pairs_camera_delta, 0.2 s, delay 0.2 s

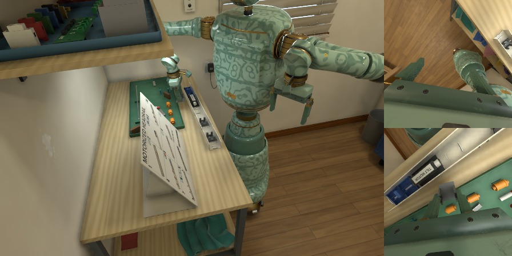R -68 -180 1299, 19 76 63, -12 65 -75, 39. L 338 -51 827, 7 79 61, -67 -42 62, 110. Base. Camera 735, -6 -79 -61

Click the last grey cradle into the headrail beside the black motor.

R: position x=+81 y=+25 z=-40 rotation rx=-4.0 ry=-13.1 rz=-13.7 grip=-10 | L: position x=+0 y=+0 z=+0 rotation rx=+0.1 ry=+0.0 rz=+0.0 | base forward=+0 left=+0 turn_left=+0.0
